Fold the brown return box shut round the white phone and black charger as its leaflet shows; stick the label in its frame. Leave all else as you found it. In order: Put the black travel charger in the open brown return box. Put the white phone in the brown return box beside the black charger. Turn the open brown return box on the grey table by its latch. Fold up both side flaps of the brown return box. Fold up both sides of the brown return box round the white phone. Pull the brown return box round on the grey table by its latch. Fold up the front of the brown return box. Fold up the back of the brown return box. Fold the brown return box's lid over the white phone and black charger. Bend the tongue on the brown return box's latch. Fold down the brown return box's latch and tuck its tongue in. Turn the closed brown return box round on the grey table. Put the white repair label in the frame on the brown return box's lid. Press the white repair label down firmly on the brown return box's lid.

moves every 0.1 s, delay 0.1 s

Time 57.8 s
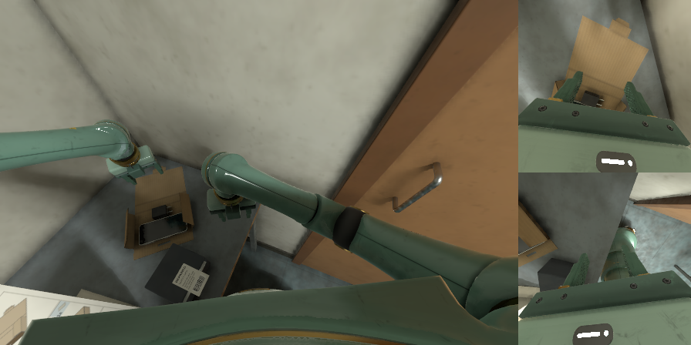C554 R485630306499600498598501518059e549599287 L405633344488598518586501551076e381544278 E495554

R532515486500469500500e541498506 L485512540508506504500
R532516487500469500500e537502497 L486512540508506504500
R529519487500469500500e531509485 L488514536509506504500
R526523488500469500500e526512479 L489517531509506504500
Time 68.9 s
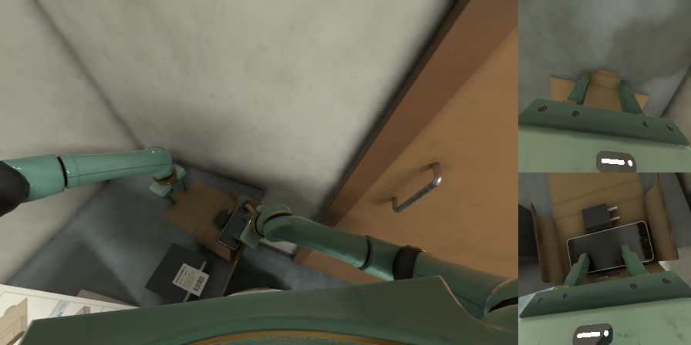C554 R484654308450583525546501589059e580608268 L423658339493600503546501589051e395561287 E495554

R500504499
hold
hold
L500497499501500502500
L500493499502500503500
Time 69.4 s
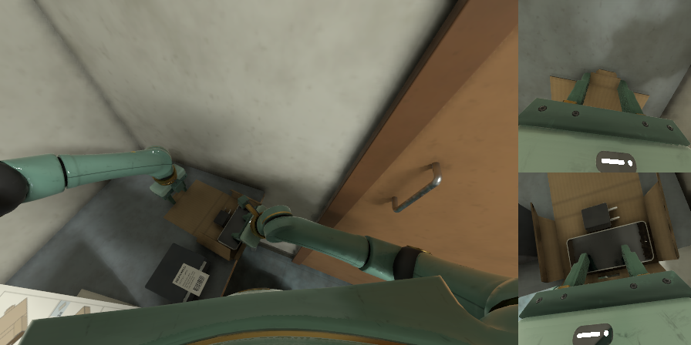C554 R484654308449582525546501589059e580608268 L423659339493600503546501589051e395561287 E495554

L501487499503500505500
L502482499504500507500
L503476499505500508500
L505470498505501510500
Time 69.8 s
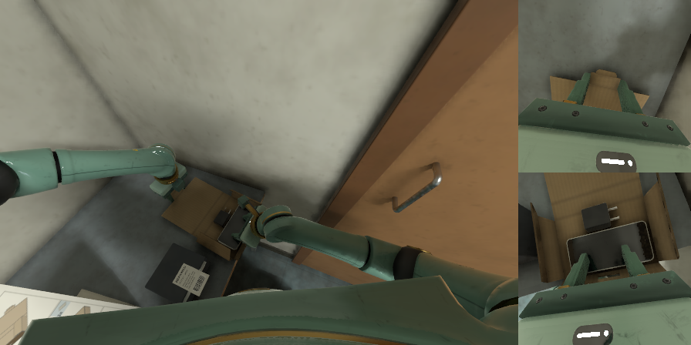C554 R484654308449582525546501589059e580608268 L424652338483598508545500589051e395558288 E495554

L508465495506501512500
L512462493507501514500
L518462491508501515500
L521465491508500515500e525476519
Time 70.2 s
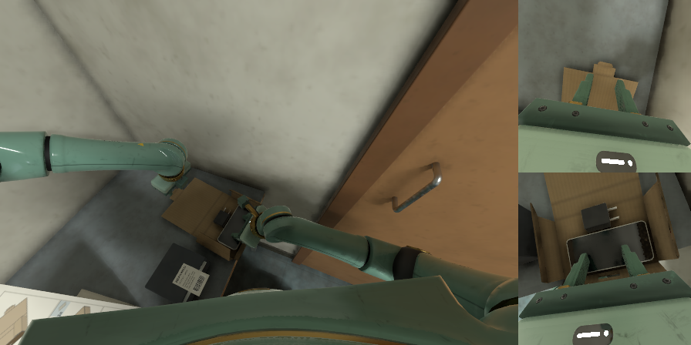C554 R484654308449582526546501589059e580608268 L428637336465592519546500589041e395549291 E495554

L513479494504500510500
R500500500500500500500 L496506502498500497500
hold
L495506501499500497503
